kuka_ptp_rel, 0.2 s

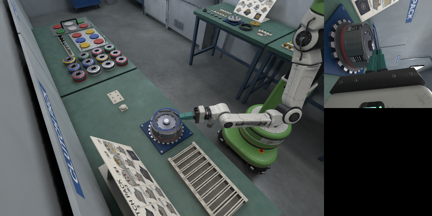R joints -74 23 103 99 -17 -9 84, 853 -203 985, 86 -50 -10, 9 -5 99, 3. Torso joints 577. Base. Camera 1280 207 1721, -38 -54 -75, -82 58 1

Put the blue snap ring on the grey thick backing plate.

PTP_REL {A1 0.21, A2 -0.22, A3 0.14, A4 -1.05, A5 0.43, A6 0.96, A7 -0.19}
GRIP(0.0)
